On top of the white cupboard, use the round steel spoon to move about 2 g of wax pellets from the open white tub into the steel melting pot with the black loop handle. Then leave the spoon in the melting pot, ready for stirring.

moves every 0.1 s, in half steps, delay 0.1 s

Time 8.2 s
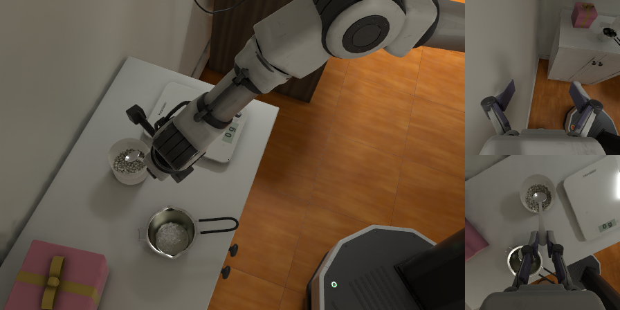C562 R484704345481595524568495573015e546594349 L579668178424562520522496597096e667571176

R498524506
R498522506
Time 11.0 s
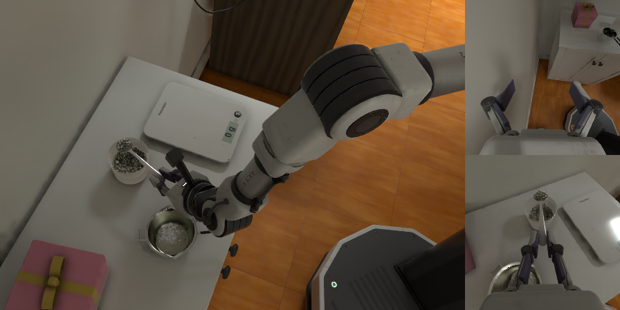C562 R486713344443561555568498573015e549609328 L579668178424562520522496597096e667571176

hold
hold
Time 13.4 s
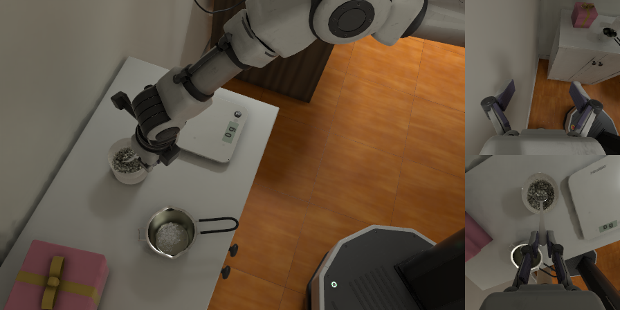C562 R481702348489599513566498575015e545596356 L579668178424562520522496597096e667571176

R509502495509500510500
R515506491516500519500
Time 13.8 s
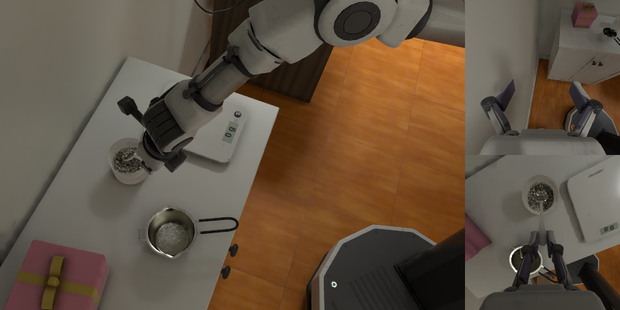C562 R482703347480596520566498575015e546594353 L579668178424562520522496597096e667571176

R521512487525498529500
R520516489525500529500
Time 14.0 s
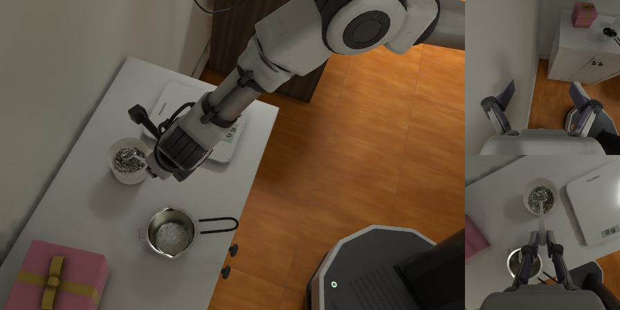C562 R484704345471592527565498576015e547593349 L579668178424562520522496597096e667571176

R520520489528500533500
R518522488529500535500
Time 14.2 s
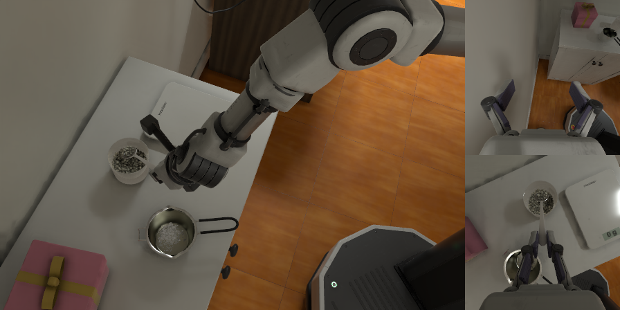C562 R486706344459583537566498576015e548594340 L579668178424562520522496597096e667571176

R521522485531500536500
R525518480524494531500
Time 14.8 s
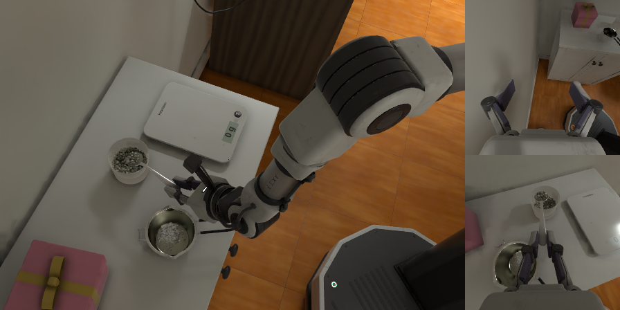C562 R495711337436563544556499583015e552601325 L579668178424562520522496597096e667571176

R566502460500460504500
R563504457499464502500
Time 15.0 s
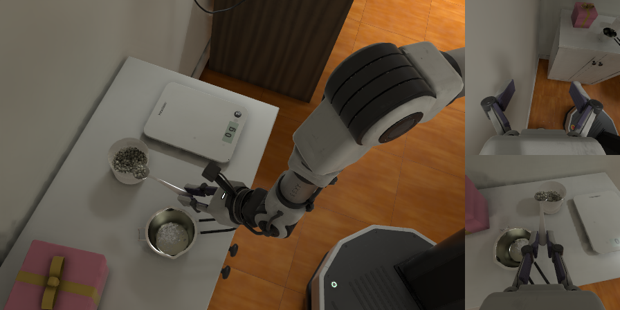C562 R504711332427561532539499592015e555600320 L579668178424562520522496597096e667571176

R559506455500468500500
R558506452501472498500
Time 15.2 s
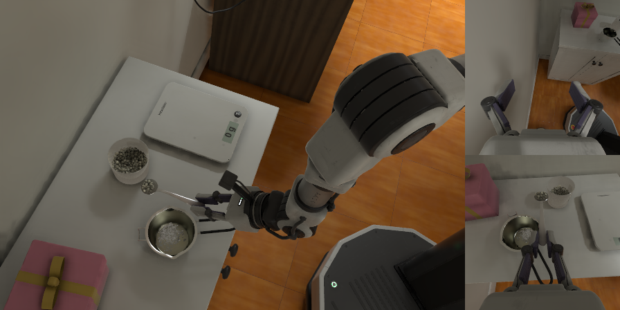C562 R508711328424560525531499595015e556600318 L579668178424562520522496597096e667571176

R557508450499474497500
R549508455499480497500
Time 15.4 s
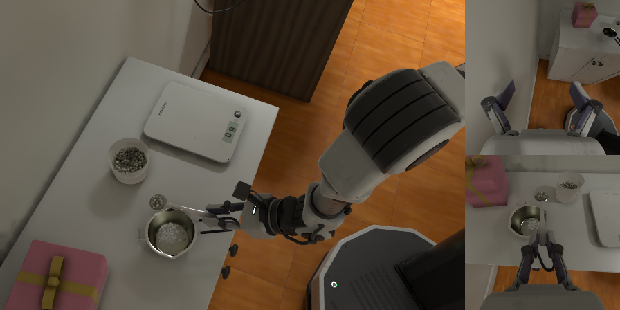C562 R516712322423561516520499598015e560601311 L579668178424562520522496597096e667571176

R536506465499486497500
R521502480499492497500
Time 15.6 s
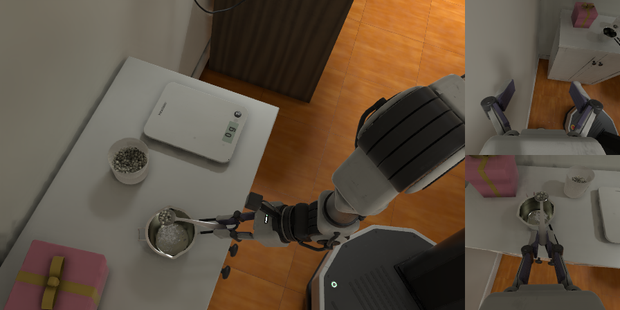C562 R520713318422562512515499599015e563601306 L579668178424562520522496597096e667571176

hold
hold
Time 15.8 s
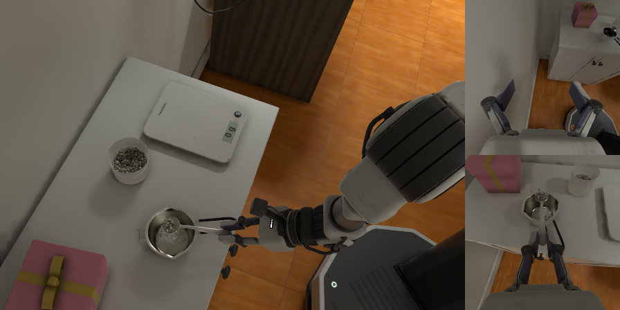C562 R521713316423562511513499599015e564601305 L579668178424562520522496597096e667571176

hold
hold
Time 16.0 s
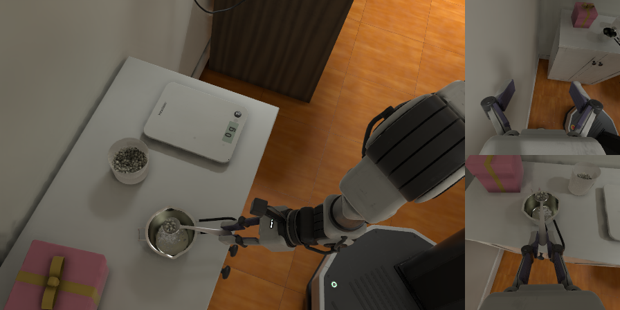C562 R521713317423562510513499599015e564601306 L579668178424562520522496597096e667571176

hold
hold
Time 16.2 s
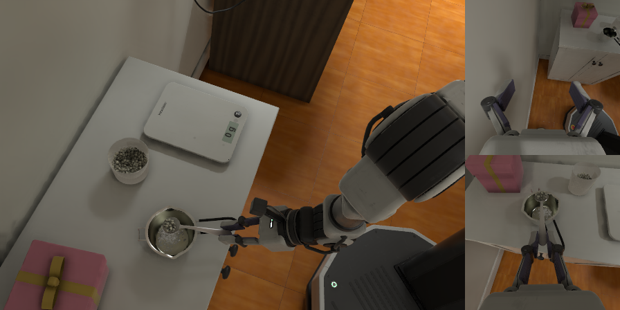C562 R521713317423562511513499599015e564601306 L579668178424562520522496597096e667571176

R500500504503498493500
R498500506505496483500
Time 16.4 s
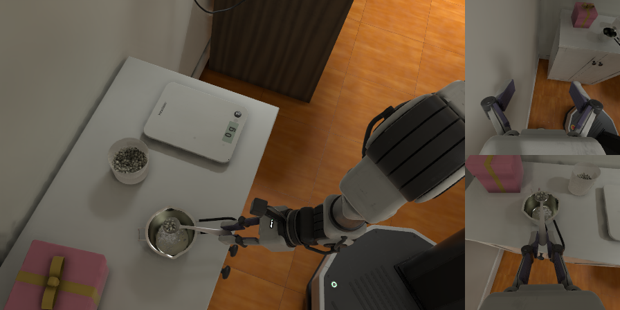C562 R521713317423563511512498599015e564601306 L579668178424562520522496597096e667571176

R494500509510492470500
R492500510516488461500
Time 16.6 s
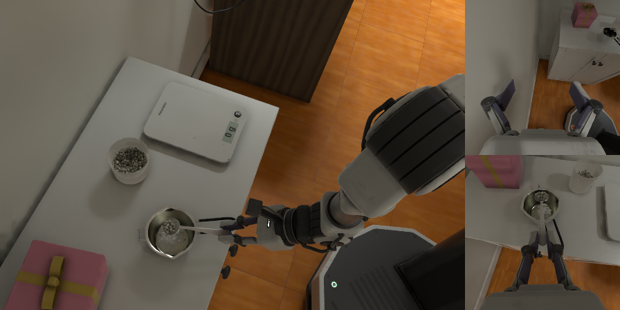C562 R520714317429570511510494599015e563597309 L579668178424562520522496597096e667571176

R492496510522484462500
R492494510527480466500
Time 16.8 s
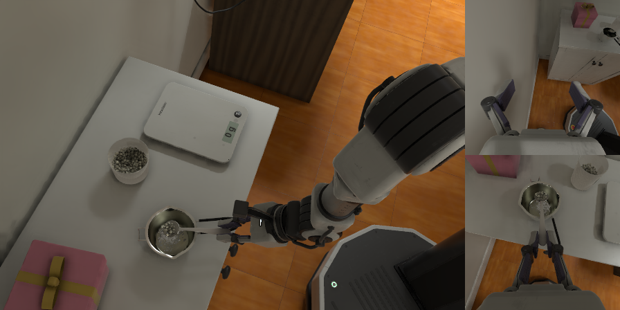C562 R519714318439578513503486599015e562593312 L579668178424562520522496597096e667571176

R492494510531474472500
R492494510533472477500
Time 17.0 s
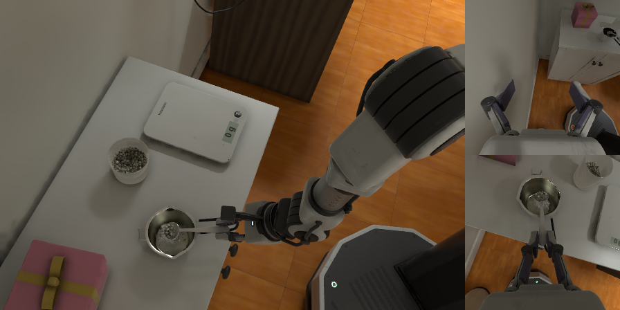C562 R518713318445582516496478598015e561592313 L579668178424562520522496597096e667571176

R493494512538468481500
R493494512541466484500
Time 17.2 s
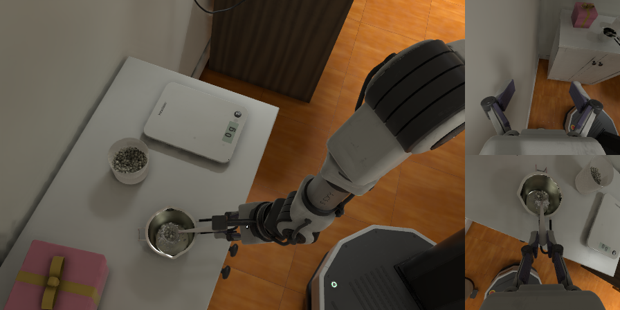C562 R517713319450584522481465592015e561590314 L579668178424562520522496597096e667571176

R493494512545460486500
R495496513548456487500
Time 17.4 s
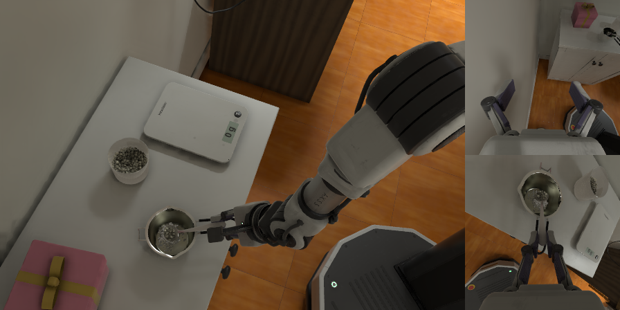C562 R516712320451583527468454582015e562591313 L579668178424562520522496597096e667571176

R495496513549452490500
R495496513548452494500
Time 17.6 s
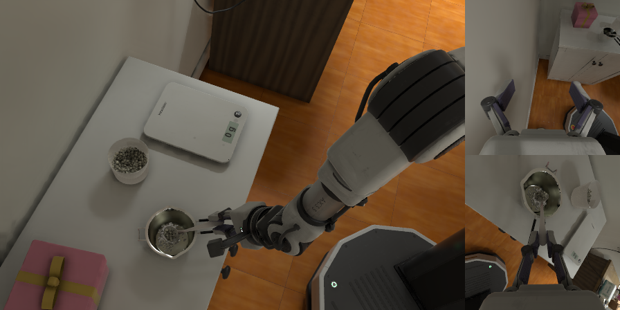C562 R516712321450580533453442567015e562592311 L579668178424562520522496597096e667571176

R495494513549450496500
R495496511549450501500
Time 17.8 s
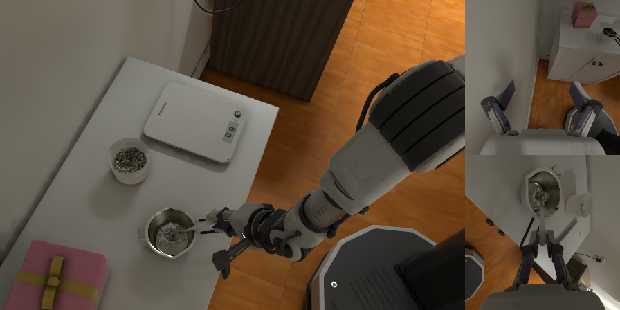C562 R515712322446576536444436553015e563593311 L579668178424562520522496597096e667571176

R497498512549448503500
R495498511548448504500
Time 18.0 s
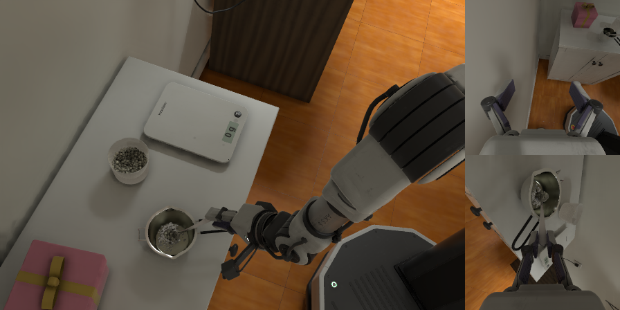C562 R514711323440570539437429531015e563596309 L579668178424562520522496597096e667571176

R497498512548448504500
R496496509547450506500
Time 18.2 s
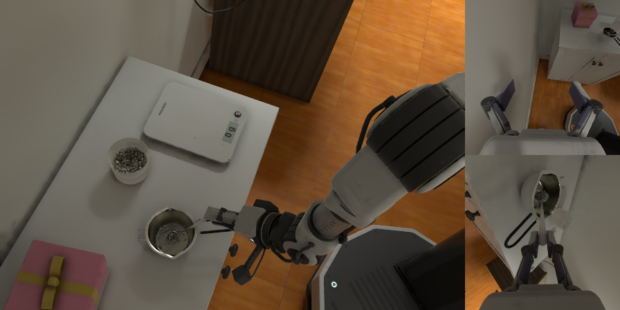C562 R514711324430561538434425500015e563600307 L579668178424562520522496597096e667571176

R498498510545450507500
R497498507538456507500
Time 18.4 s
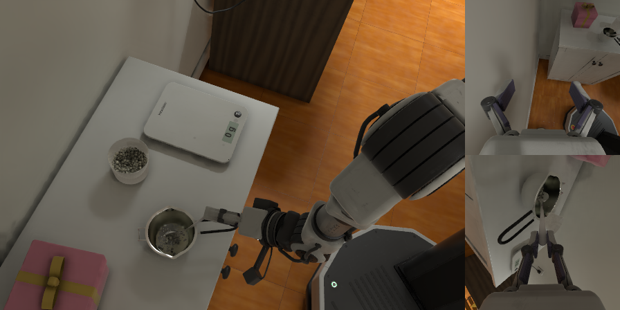C562 R513711325423554534438425477015e563603307 L579668178424562520522496597096e667571176

R498500504516484504500
R502500496490516498500
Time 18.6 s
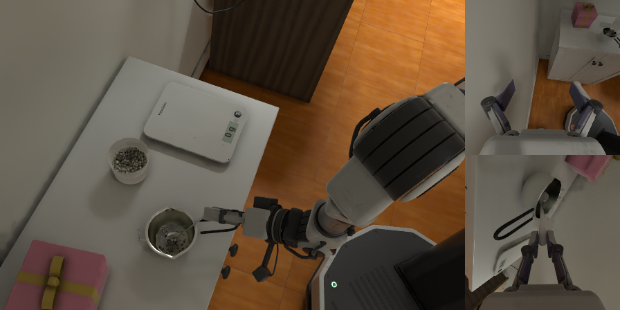C562 R513711325419550531442427465015e562605307 L579668178424562520522496597096e667571176

R504500491472542495500
R503500486464554494500
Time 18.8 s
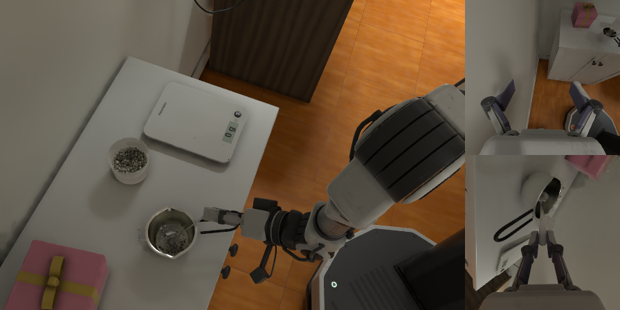C562 R513711324424554536437425479015e563604305 L579668178424562520522496597096e667571176

R502500486459558494500
R502500486458558496500
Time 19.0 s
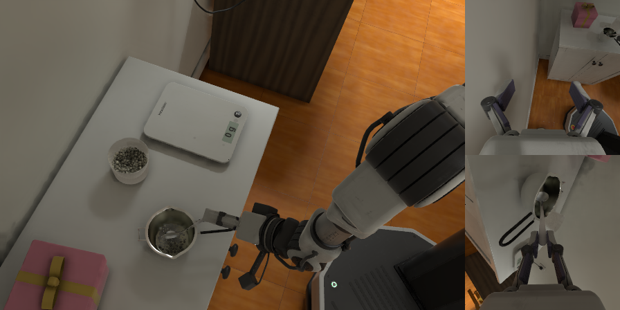C562 R513711322433560543434425503015e565601304 L579668178424562520522496597096e667571176

R501500487458558498500
R501500487460558499500
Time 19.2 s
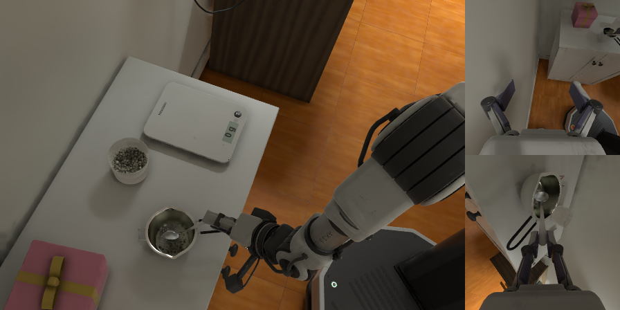C562 R513711321443567547437427527015e565599305 L579668178424562520522496597096e667571176

R501500487459556500500
R500500485460556503500
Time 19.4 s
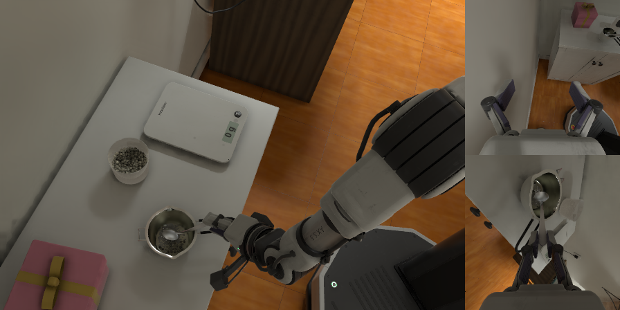C562 R513712320450572548442431543015e565598306 L579668178424562520522496597096e667571176

R499502487459556505500
R499502487461558506500
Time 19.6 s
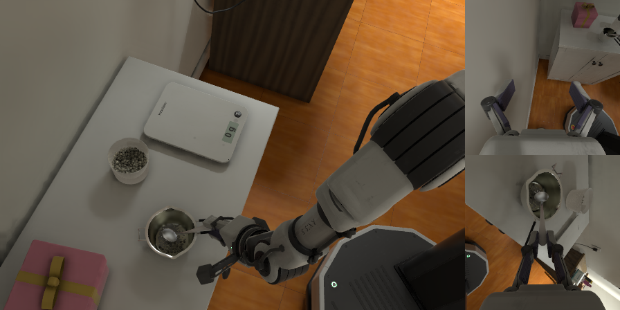C562 R513712317460579546457440567015e564596308 L579668178424562520522496597096e667571176

R497502486460556508500
R495504487461556510500
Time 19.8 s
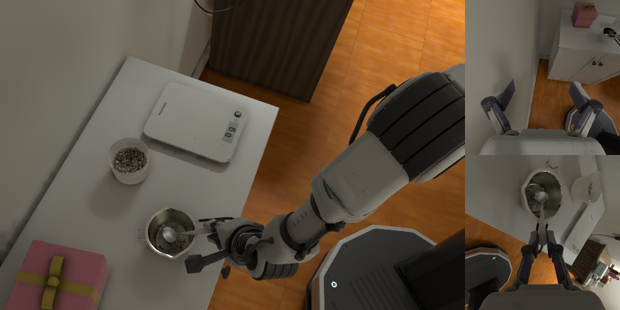C562 R513712316465583543469446578015e563596309 L579668178424562520522496597096e667571176

R495506487462556513500
R495508487464558515500
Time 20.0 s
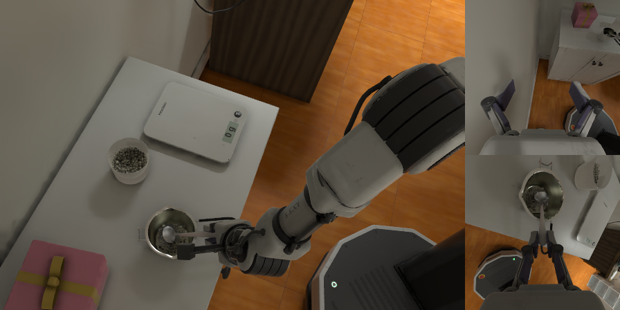C562 R512713314470587538487457589015e562595311 L579668178424562520522496597096e667571176

R495508487465558518500
R495510487466556521500
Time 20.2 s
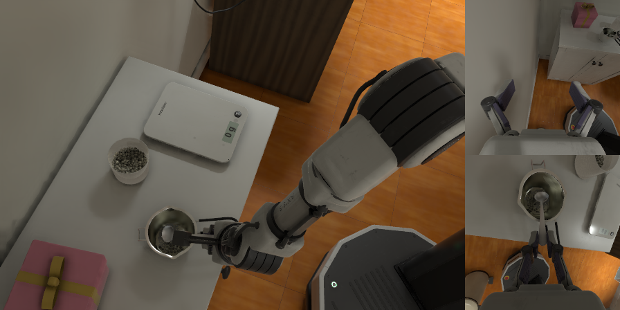C562 R511714312472591532513471595015e560595313 L579668178424562520522496597096e667571176

R492512488467554523500
R492512488469552522500
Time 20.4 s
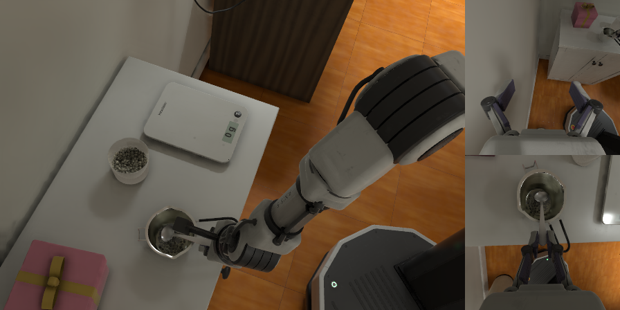C562 R510715311471592527533483593015e560595314 L579668178424562520522496597096e667571176

R493508491477542519500
R496506494484530513500
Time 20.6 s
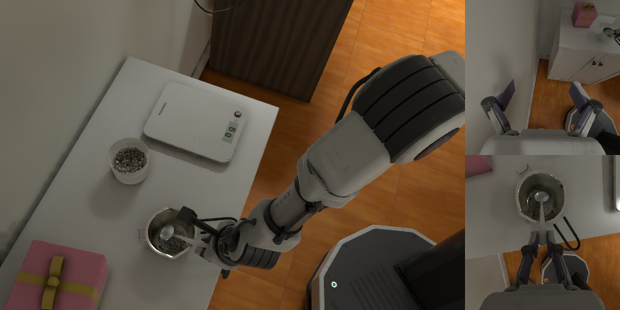C562 R509716309469592524548494587015e559596314 L579668178424562520522496597096e667571176

R500502500491514507500
R501500503
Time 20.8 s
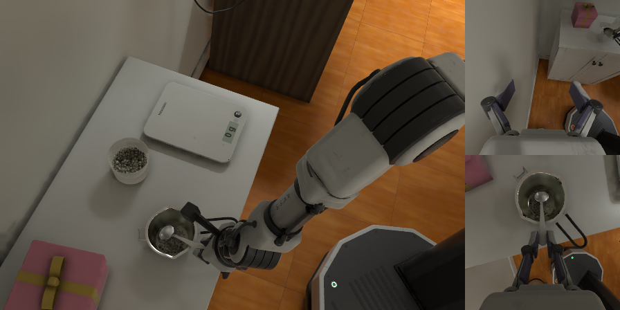C562 R509717309468592523554498584015e559596314 L579668178424562520522496597096e667571176

R500498504499500502500
R501500503
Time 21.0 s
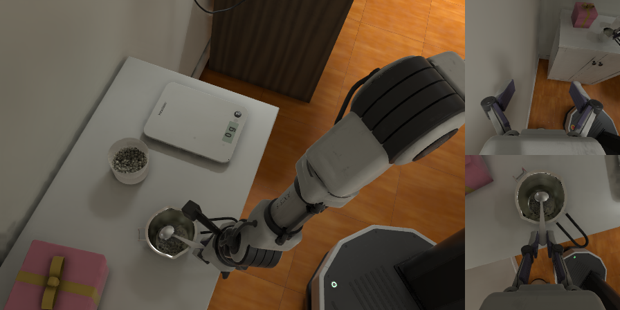C562 R509717309467592522554499584015e559596314 L579668178424562520522496597096e667571176

hold
hold
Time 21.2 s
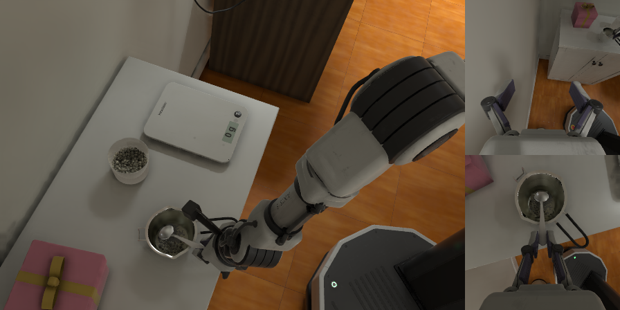C562 R509717309467592522554499584015e559597314 L579668178424562520522496597096e667571176

hold
R503498503500500500538
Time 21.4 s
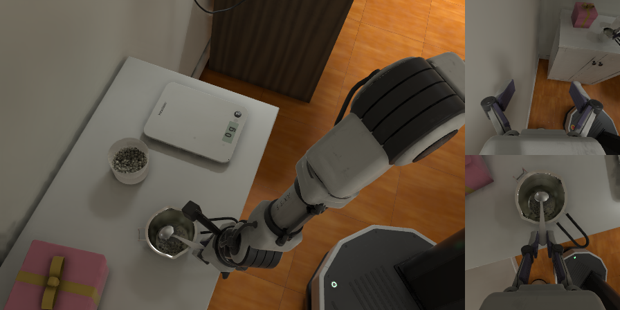C562 R509717309467592522554499584015e559597314 L579668178424562520522496597096e667571176

hold
hold
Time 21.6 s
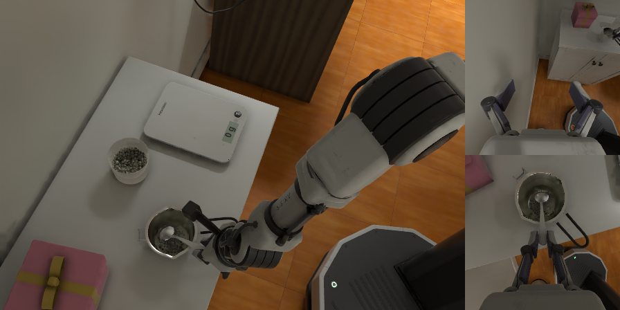C562 R509717309467592523554499584023e559596314 L579668178424562520522496597096e667571176

hold
hold
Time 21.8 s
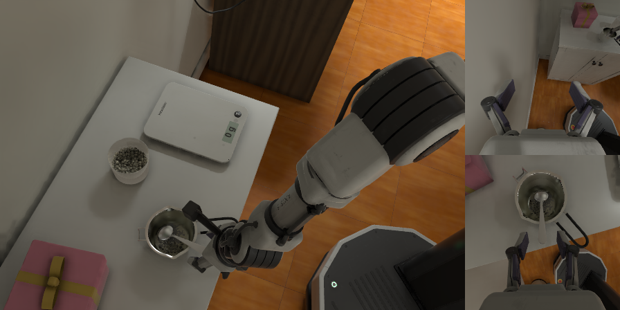C562 R509717309467592523554499584053e559596314 L579668178424562520522496597096e667571176

hold
hold
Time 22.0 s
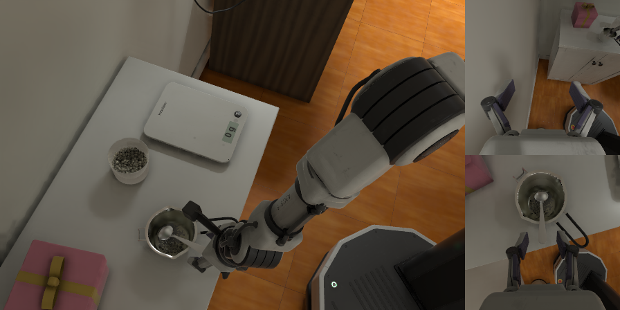C562 R509717309467592523554499584053e559596314 L579668178424562520522496597096e667571176

hold
R503496503
R508486501501500503500
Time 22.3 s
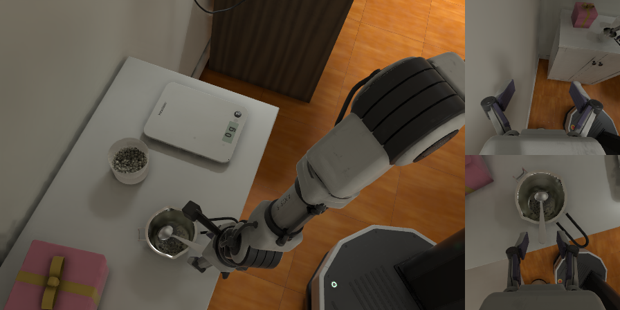C562 R509717309467592523554499584053e559596314 L579668178424562520522496597096e667571176

R514474497503500503500
R518460492502500505500
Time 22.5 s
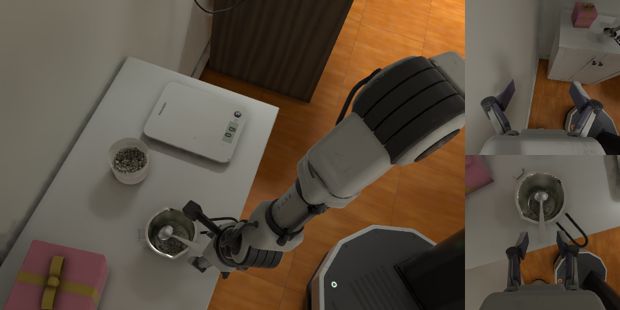C562 R510715309466591523554499584053e561594313 L579668178424562520522496597096e667571176

R523452490504500506500
R524448488504500506500
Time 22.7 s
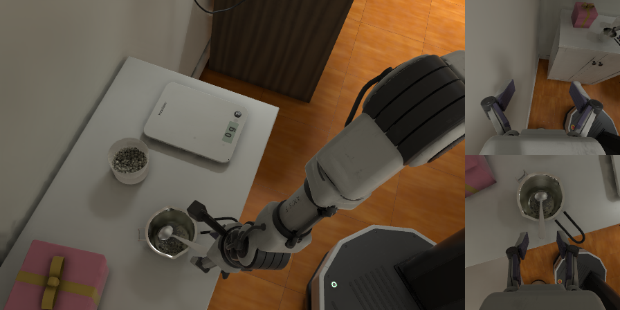C562 R512711307464590524554499584053e564590311 L579668178424562520522496597096e667571176

R524450488504500506500
R523452490504500506500
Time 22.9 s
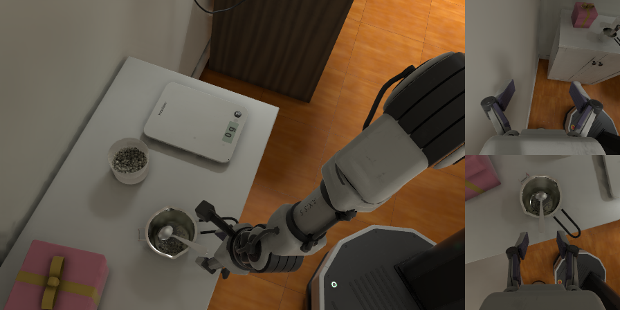C562 R514706306462589525554499584053e568586308 L579668178424562520522496597096e667571176

R520458493504500506500
R515466495
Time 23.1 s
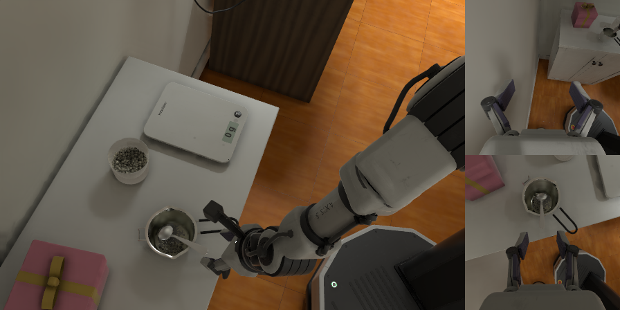C562 R516701304460588527554499584053e572582306 L579668178424562520522496597096e667571176

R510480497
R506492500
